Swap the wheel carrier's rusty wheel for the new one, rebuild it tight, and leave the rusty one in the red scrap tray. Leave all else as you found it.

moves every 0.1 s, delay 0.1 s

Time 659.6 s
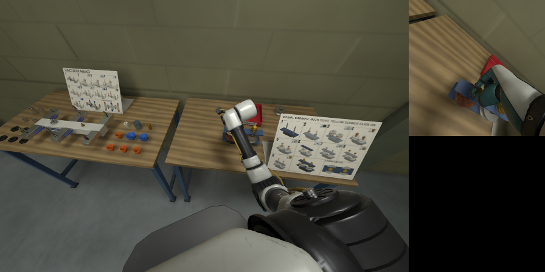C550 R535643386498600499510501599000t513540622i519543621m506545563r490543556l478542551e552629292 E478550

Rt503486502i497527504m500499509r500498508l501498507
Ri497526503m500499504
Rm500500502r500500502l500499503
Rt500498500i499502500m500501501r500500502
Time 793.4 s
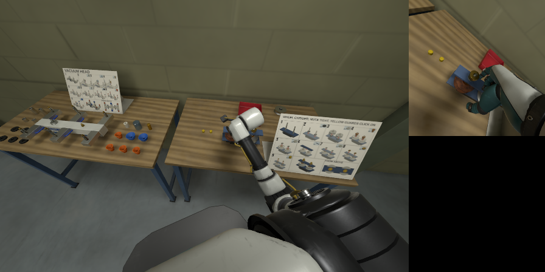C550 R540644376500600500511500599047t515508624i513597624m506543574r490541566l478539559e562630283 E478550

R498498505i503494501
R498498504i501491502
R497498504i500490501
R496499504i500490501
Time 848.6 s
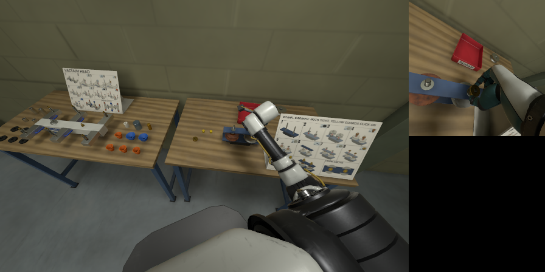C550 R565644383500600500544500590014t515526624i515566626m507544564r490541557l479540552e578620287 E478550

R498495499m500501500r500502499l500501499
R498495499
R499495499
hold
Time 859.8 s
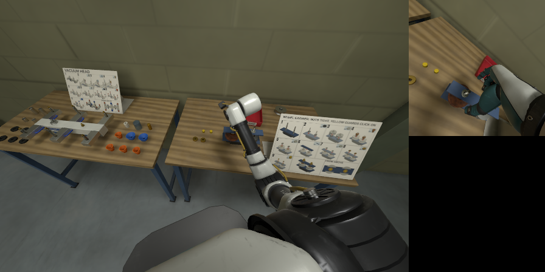C550 R540636386500600500513500599055t515499624i515594625m506543574r490540566l479539560e555626295 E478550

R516503497
R515503498
R516503498
R515503497
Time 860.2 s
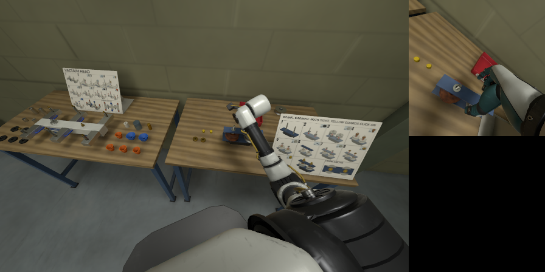C550 R548637385500600500513500599055t515499624i515594625m506543574r490540566l479539560e567623292 E478550

R509501498
R503499499
hold
hold
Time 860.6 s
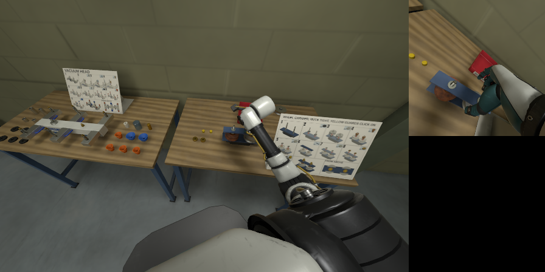C550 R551638385499600500513500599055t515499624i515594625m506543574r490540566l479539560e573621291 E478550

hold
Rt500499500i501502500m500500504
Rt500495500i504506500m499504522
Rt500492500i507509500m499527543
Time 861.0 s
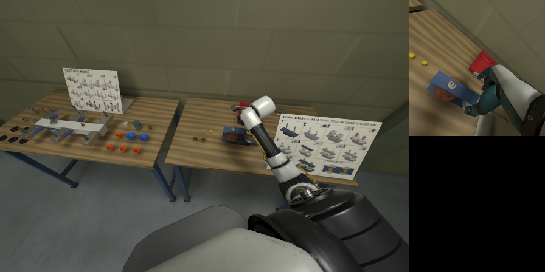C550 R551638385500600500513500599056t515498624i516596625m506543578r490540566l479539560e574621290 E478550

Rt500491499i507508499m500552544
Rt500494499i505505499m501555526
Rm501537506
Rm501516499
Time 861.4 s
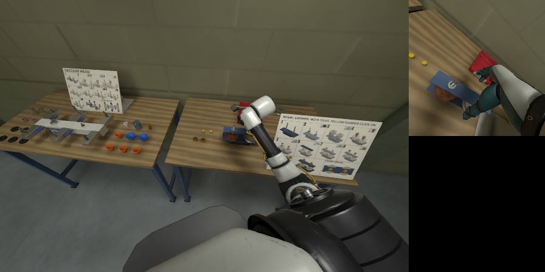C550 R551638385500600500513500599096t515489623i524606624m506597626r490540566l479539560e574621290 E478550

hold
R499500499t500510501i500495501m500494500
R498505499t500516501i500488501m500488500
R498512498t500514501i500486501m500488500
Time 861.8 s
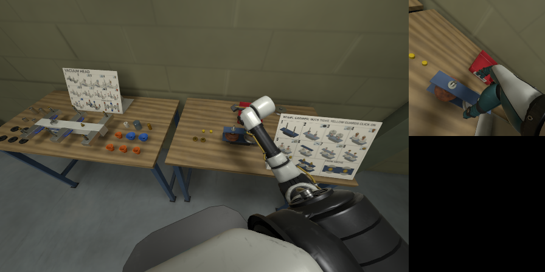C550 R551639385500600500513500599093t515494624i524602625m506601625r490540566l479539560e574621290 E478550

R499515498t500512500i500488500m500488500
R499515498t499506500i500489500m500488500
R499512499t499506500i500496500m500495500
R499509499i500496500m500495500
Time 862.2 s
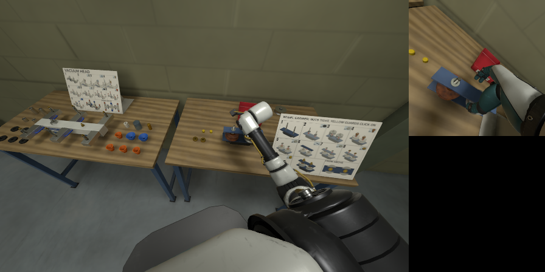C550 R551645385500600500512500599062t515508624i524586626m506585625r490540566l479539560e572623288 E478550

R499504499t500503500i500499500m500499500
R499501499t501507500i500497500m500497500r500500498l500501498
Rt500501500i500499500m500499500r500500501l501500500
Rt500505500i500496500m500496500r500500499l500500499
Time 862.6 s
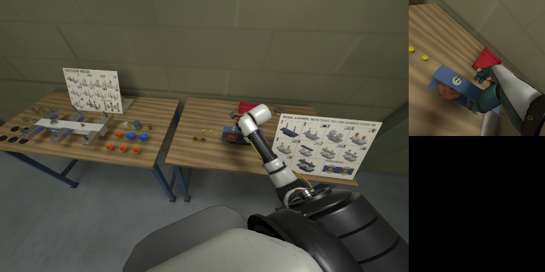C550 R551647385500600500513500599056t515512625i524584626m506583625r490540565l478539559e571624287 E478550

Rt500497500i500499500m500499500r500500501l500500501
R499499500l500500501
R499500500m500501500
R499502500m500501500
R499502500
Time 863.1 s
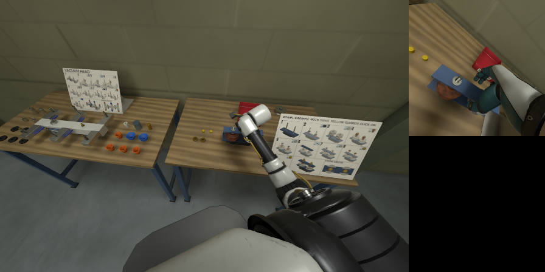C550 R551648385500600500513500599055t515512625i524582626m506582625r490540566l479539560e571624287 E478550

R499502499
R499502499
R499503499
R499503499
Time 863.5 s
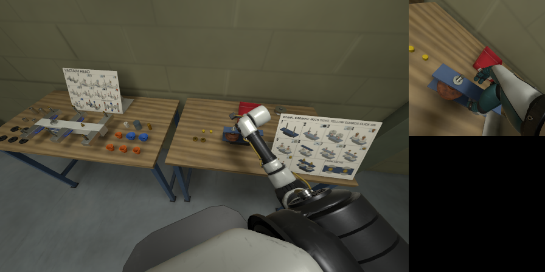C550 R551650385499600500513500599056t515511625i524582626m506582625r490540566l479539560e571625287 E478550

hold
hold
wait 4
R500500499
R500501500
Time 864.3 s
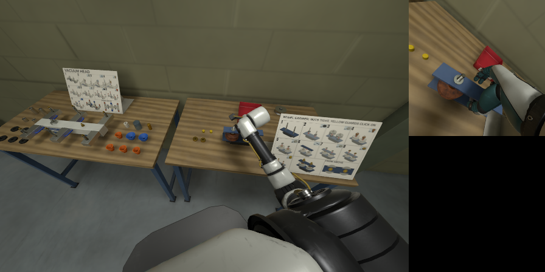C550 R551651385500600500513500599056t515511625i524582626m506582625r490540566l479539560e570625286 E478550

R500501500
hold
hold
Rt500505500i500495500m500495500
hold
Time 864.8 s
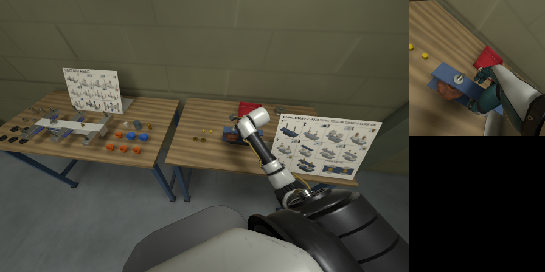C550 R551651385500600500513500599056t515511625i524582626m506582625r490540566l479539560e570625286 E478550

Rt500505500i500495500m500495500
Rt500504500i500494500m500495500
Rt500504500i500494500m500495500
Rt500504500i500494500m500495500
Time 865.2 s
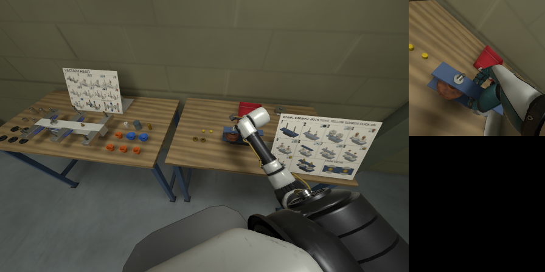C550 R551651385500600500513500599044t515517625i524575626m506576625r490540566l479539560e570625286 E478550

Rt500505500i500499500m500495500
Rt500501500m500499500
Rt500504499i499496499m500498499l500500499
Rt500508498i499493498m500496498r500500497l500500497
Rt501510498i499493499m500495498l501500497
Rt501510498m500495499r500500497
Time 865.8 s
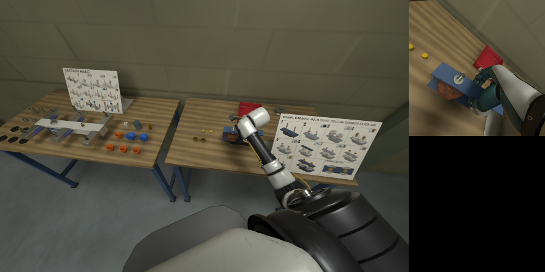C550 R551651385500600500513500599037t515520624i524572625m506572625r490540565l479539559e570625286 E478550

Rr500500497l501501498
Rl500500498
Rr500500497l500500498
Rr500500497l500500498
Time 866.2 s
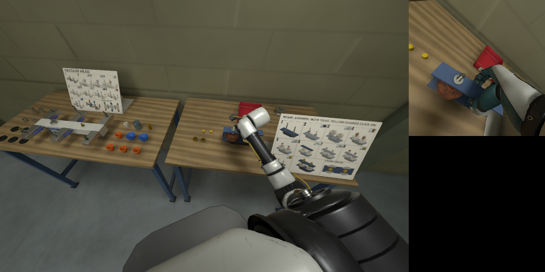C550 R551651385500600500513500599036t515521624i524571626m506572625r490540561l479540555e570625286 E478550

Rt501515497i499491498m500492498l500501498
Rt501519496i499489498m500490497r500501498l500501498
Rt501520496r500501498l500501498
R499497499t501520495i499488497
R499496499m499490497r500501499l500501499
R499495500
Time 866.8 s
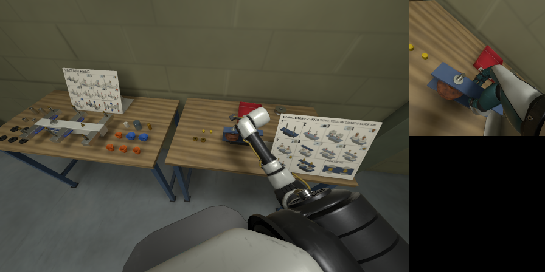C550 R551651385500600500513500599035t515521624i524571626m507571625r490541557l479541552e570625286 E478550

R499494499
R499493499r499501499
R499492499
R499492499
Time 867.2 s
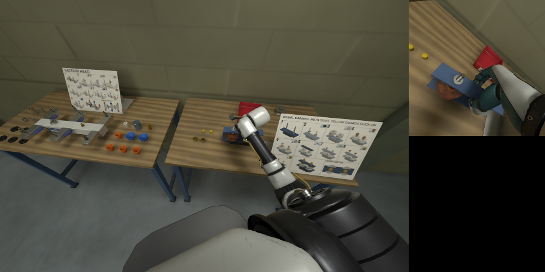C550 R551651385500600500513500599035t515521624i524570626m506571625r490542556l478542551e570625286 E478550

R499493499
hold
R499494499
hold
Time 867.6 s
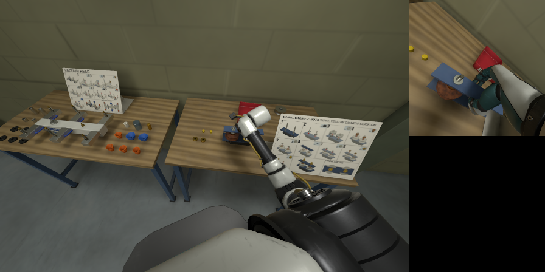C550 R551650385500600500513500599035t515521624i524570626m506571625r490542556l478542551e571624286 E478550

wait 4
R499496499
R500494499
R499492500
R499491500
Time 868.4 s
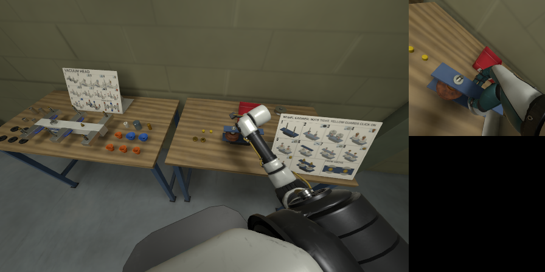C550 R551649385500600500513500599035t515521624i524570626m506571625r490542556l478542551e571624287 E478550

R499492499
R499492498
R499492498
R499491499
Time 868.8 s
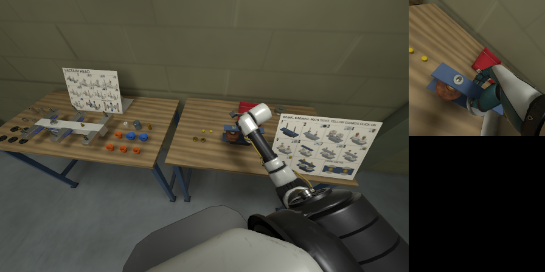C550 R551647385500600500513500599035t515521624i524570626m506571625r490542556l478542551e571624287 E478550

R499491499
R499492499
R499492499
R499492499
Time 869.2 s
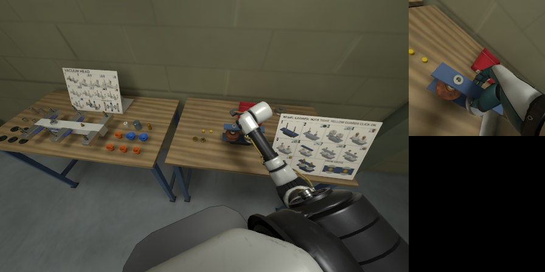C550 R551645385500600500513500599035t515521624i524570626m506571625r490542556l478542551e572623288 E478550

R500491499
R500492499t503521495
R499491499
R499492498
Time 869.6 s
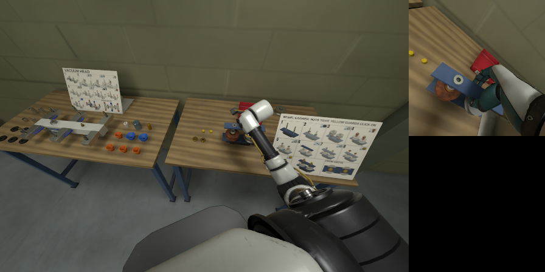C550 R551643385500600500513500599035t515521624i524570626m506571625r490542556l478542551e572622289 E478550

R499491498
R499492498
R499492499
R499493499
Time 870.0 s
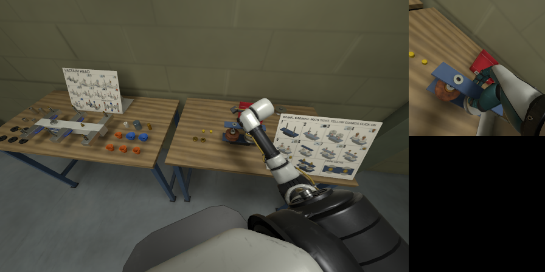C550 R551641385500600500513500599035t516521624i524570626m506571625r490542556l478542551e573622289 E478550

R499493499
hold
Rt501521495
hold
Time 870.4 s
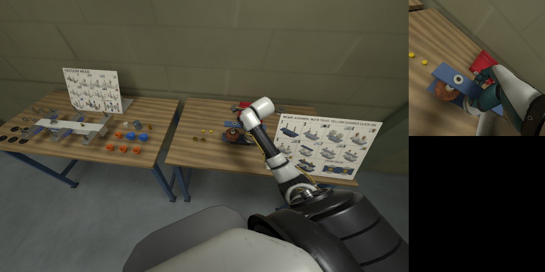C550 R551640385500600500513500599035t516521624i524570626m506571625r490542556l478542551e573621290 E478550

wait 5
R499496498
hold
hold
hold
R497494499
R495491498
R492491499
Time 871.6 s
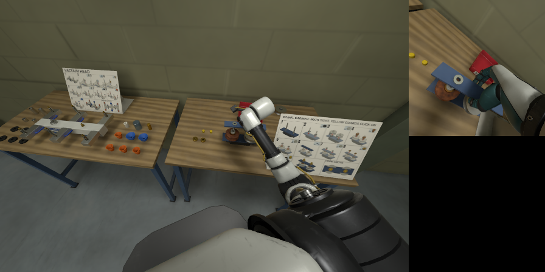C550 R551639385500600500513500599035t515521624i524570626m506571625r490542556l478542551e573621290 E478550

R490494499
R489496499
R490496500
R488496500
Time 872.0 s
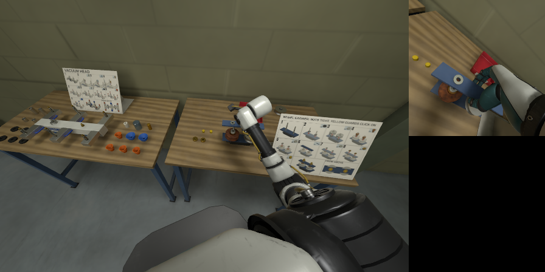C550 R548638385500600500513500599035t515521624i524570626m506571625r490542556l478542551e568623291 E478550

R486497499
R485497499
R483496499
R478496500
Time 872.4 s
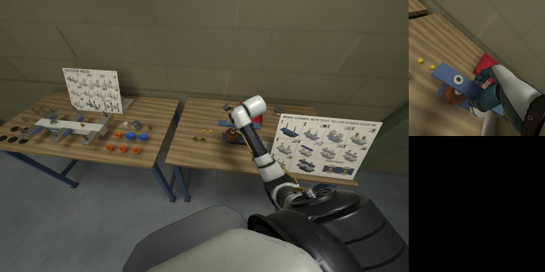C550 R543638385500600500513500599035t515521624i524570626m506571625r490542556l478542551e561626292 E478550

R473496501
R470496501t500521495
R469496501
R469496500
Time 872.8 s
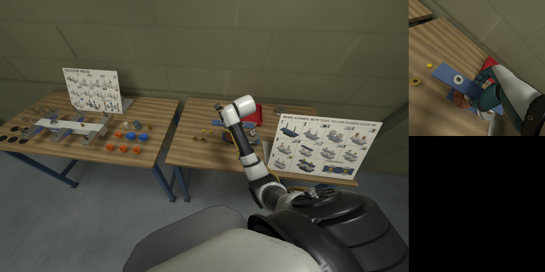C550 R533638386500600500513500599035t515521624i524570626m506571625r490542556l478542551e547628294 E478550

R470496500
R470497500
R470498501
R469497501
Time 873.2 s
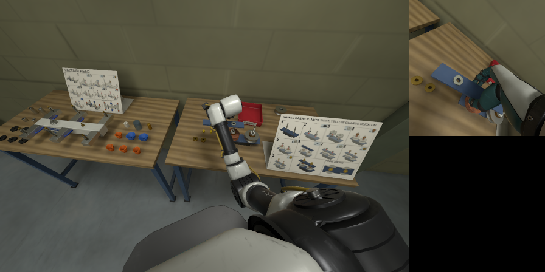C550 R520638386500600500513500599035t514521624i524570625m506571625r490542556l478542551e532628294 E478550

R468497501
R469496501
R469497500t503521495m500490496
R472499500
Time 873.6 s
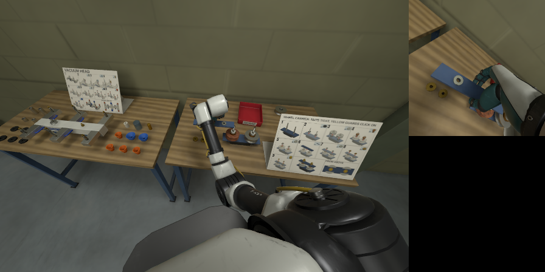C550 R509638387500600500513500599035t514521624i524570625m506571625r490542556l478542551e519626294 E478550

R474502499
R476503499
R476504499
R481510498
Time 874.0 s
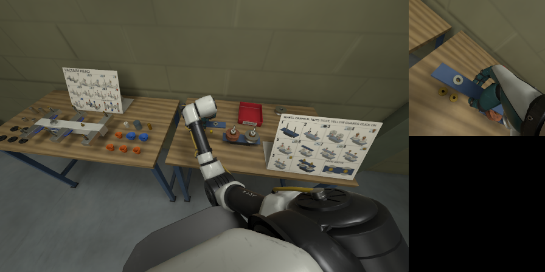C550 R497640388500600500513500599035t515521624i524570625m506570625r490542556l478542551e510624293 E478550

R486515497
R489518497
R490517497
R494515498
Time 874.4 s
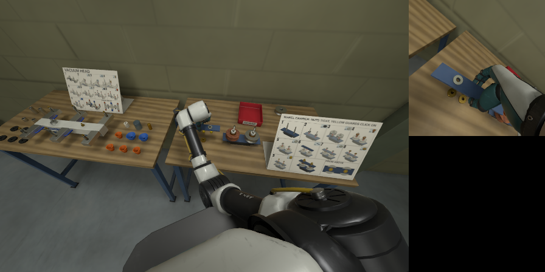C550 R491647387500600500512500599035t515521624i524570625m506570625r490542556l478542551e507624290 E478550

R497515498
R499515498
R500515498
R499515499
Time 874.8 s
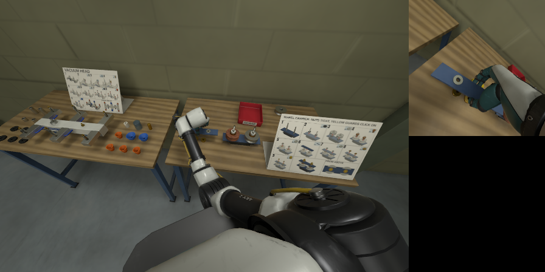C550 R489655387500600500513500599035t515521624i524570625m506570625r490542556l478542551e507625288 E478550

R499515499
R499515499
R500514499
R499513499
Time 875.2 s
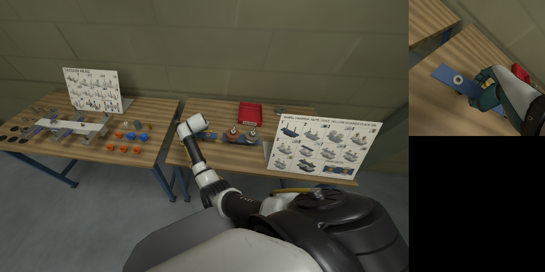C550 R489662387500600500513500599035t515521624i524570625m506570625r490542556l478542551e508626287 E478550

R499512499
R499508499
R500504499
hold
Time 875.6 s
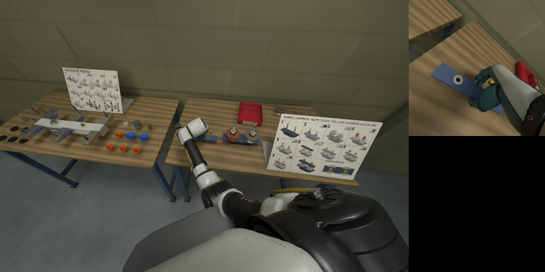C550 R489669387500600500512500599035t515521624i524570625m506570625r490542556l478542551e509627286 E478550

hold
hold
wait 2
R499497499
R499498499
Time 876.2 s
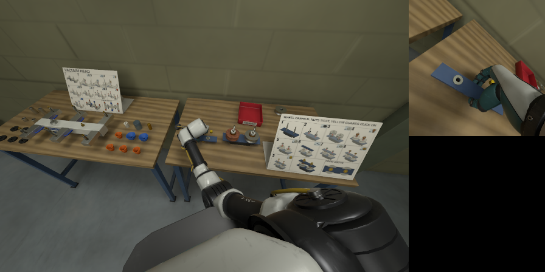C550 R489670387500600500513500599035t515521624i524570625m506570625r490542556l478542551e509627286 E478550

R499498499
R500498499
R500499499
R500499499
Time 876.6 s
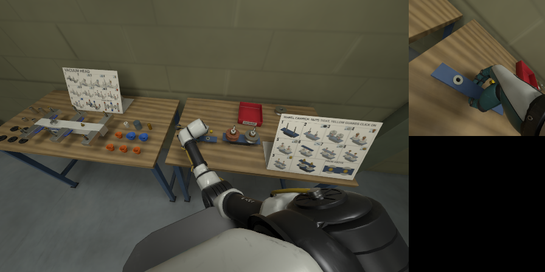C550 R489670388500600500513500599035t515521624i524570625m506570625r490542556l478542551e509627286 E478550

R499499499
hold
R500497499
R500498499
hold
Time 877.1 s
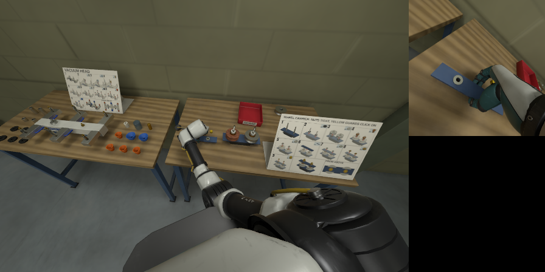C550 R489671388500600500513500599035t515521624i524570625m506570625r490542556l478542551e510627287 E478550

R499498499
R499499499
hold
R500500499
hold
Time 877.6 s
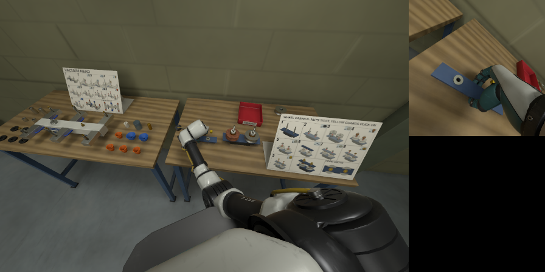C550 R489672388500600500513500599035t515521624i524570625m506570625r490542556l478542551e510627287 E478550

R499497499
hold
R499497499
hold
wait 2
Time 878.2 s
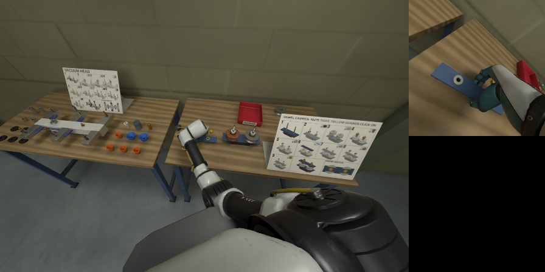C550 R489672388500600500513500599035t515521624i524570625m506570625r490542556l478542551e510627287 E478550

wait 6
R500498498
hold
hold
hold
R500499499t501511498i500495499m500495499
Rt499500500i500499500m500499500
Rt500498500i500502500m500502500
Rt500496500i500504500m500504500
R499499498t500491500i500511500m500511500r500499502l500499501
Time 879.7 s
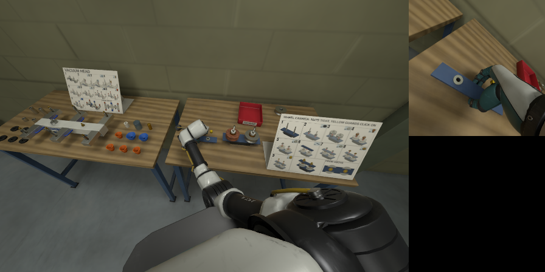C550 R489672388500600500513500599037t515519625i524571626m506571625r490542556l478542551e510627287 E478550

Rt500490500i500512500m500511500r501497503l500499504
Rt500494500i500508500r500499506l500499503
Rt500499500r500499504l501499505
hold
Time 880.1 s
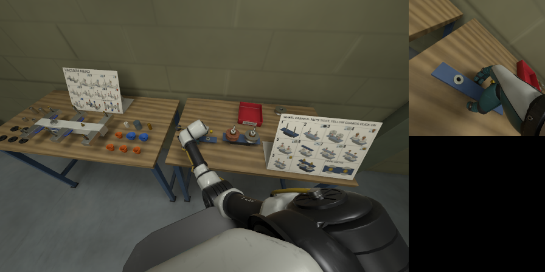C550 R489672388500600500513500599057t515510625i524582626m506582625r490540559l478541554e510627287 E478550

Rr500500502l501499504
Rr500500502
Rr500500502
Rr500500502l500500501
Rr500500502
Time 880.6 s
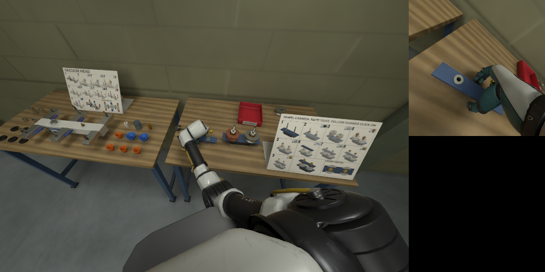C550 R489672388500600500513500599058t515510625i524584626m506584625r490540564l479539559e510627287 E478550

hold
hold
R500492499t500503500i500499500m500498500
R500485499t501510499i499495499m500495499r500500498l500500498
R499481498t500504500i499498500m500498500r500501500l500500499
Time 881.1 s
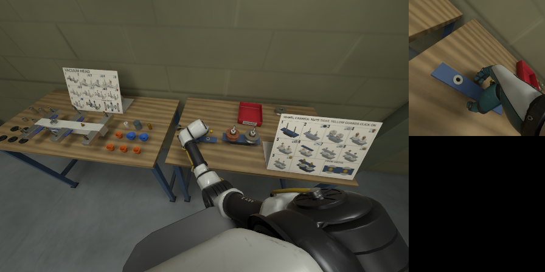C550 R489670388500600500513500599056t515512625i524583626m506583625r490540566l479539560e510627287 E478550

R500481498500499499500t500498500i500499500r500500501l500500501
R504476499l500500501
R508471500500499500500t500497500
R510468500500499500500
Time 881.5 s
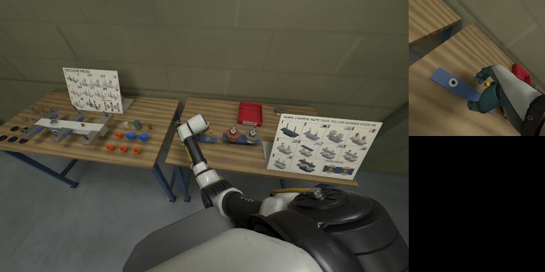C550 R490662388500600500512500599053t515513624i524581625m506581625r490540566l478539560e509627287 E478550

R512467500
R517470500500499500500
R523473499
R527475499
